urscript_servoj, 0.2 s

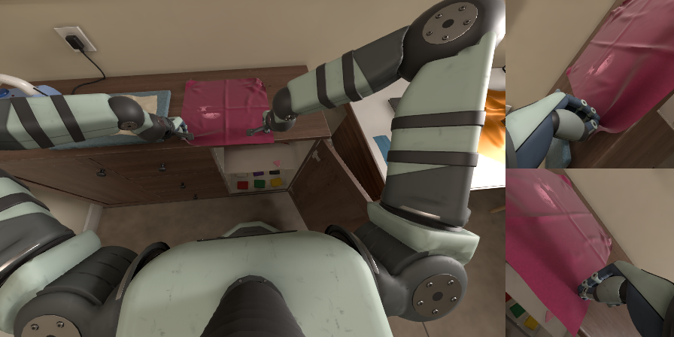R joints 126 14 43 115 46 20 4, 505 -95 812, 0 0 -100, 100 0 0, 0, tips 14 39 105, 21 42 105, 6 38 105, -8 34 52. L joints 122 44 47 119 49 24 -23, 506 214 812, 0 0 -100, -100 0 0, 0, tips 13 -41 101, 20 -46 104, 5 -44 103, -9 -36 47. Torso joints 617. Camera 114 -5 1328, 42 -4 -91, -9 -100 0
servoj([2.1995, 0.2411, 0.7484, 2.0152, 0.7981, 0.3433, 0.0744]) # right
rq_move(255) # right
set_thumb([0.014, 0.039, 0.105]) # right
set_index([0.021, 0.042, 0.105]) # right
set_middle([0.006, 0.038, 0.105]) # right
set_ring([-0.008, 0.034, 0.052]) # right
servoj([2.1356, 0.7672, 0.8149, 2.0745, 0.8467, 0.4169, -0.3969]) # left
rq_move(255) # left
set_thumb([0.013, -0.041, 0.101]) # left
set_index([0.020, -0.046, 0.104]) # left
set_middle([0.005, -0.044, 0.103]) # left
set_ring([-0.009, -0.036, 0.047]) # left
set_torso([0.617])

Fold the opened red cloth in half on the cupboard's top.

servoj([2.1888, 0.2388, 0.7432, 1.9845, 0.7858, 0.3329, 0.0521]) # right
set_thumb([0.015, 0.059, 0.096]) # right
set_index([0.017, 0.032, 0.101]) # right
set_middle([0.004, 0.031, 0.101]) # right
set_ring([-0.008, 0.034, 0.050]) # right
servoj([2.1329, 0.7661, 0.8144, 2.0718, 0.8445, 0.4168, -0.3983]) # left
set_thumb([0.014, -0.047, 0.098]) # left
set_index([0.019, -0.041, 0.102]) # left
set_middle([0.005, -0.041, 0.102]) # left
set_ring([-0.009, -0.036, 0.046]) # left
